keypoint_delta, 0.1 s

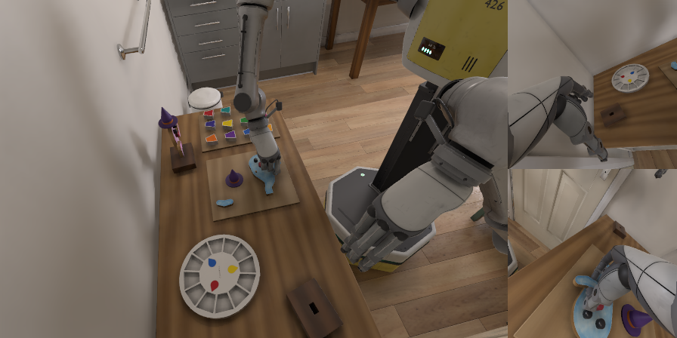R 15 665 547, 0 100 0, 32 0 -95, 7, tips 17 35 122, 18 69 123, 7 48 69, -11 46 60. L 182 412 191, 0 100 0, 85 0 52, 104, tips 9 10 133, 25 -112 135, 6 -113 135, -11 -113 131. Camera 689, -5 77 63, 100 7 0

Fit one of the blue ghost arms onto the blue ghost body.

R501497501498501503501500494t500497500i500501500m500500500r500500500 L500500500500500500500500500
